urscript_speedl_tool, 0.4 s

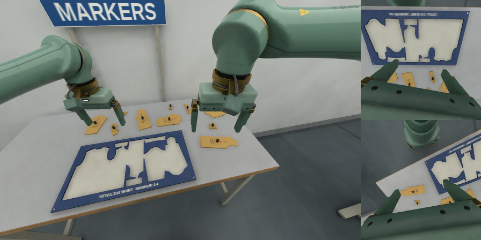R 98 240 228, 0 100 0, -100 0 1, 110. L -265 296 308, 0 100 0, -100 0 1, 110. Base. Camera 523, 0 68 73, 100 0 0

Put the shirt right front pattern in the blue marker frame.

speedl(in_tool([0.000, 0.000, 0.000, 0.00, 0.00, 0.00]), a=5) # right
rq_move(0) # right
speedl(in_tool([0.000, 0.000, 0.000, 0.00, 0.00, 0.00]), a=5) # left
rq_move(0) # left
set_base([0.110, 0.179, -0.200])
